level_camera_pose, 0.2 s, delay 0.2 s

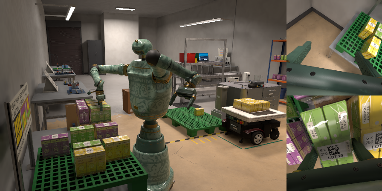R -359 491 1709, 0 100 0, -37 0 93, 81. L 209 324 1192, -51 66 -56, -74 0 67, 110. Base. Camera 838, 0 22 98, 100 0 0
R410623677500600500463500593081 L552581548449566444426500567110 B500500500

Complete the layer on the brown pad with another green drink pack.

R409615679500600499463500593081
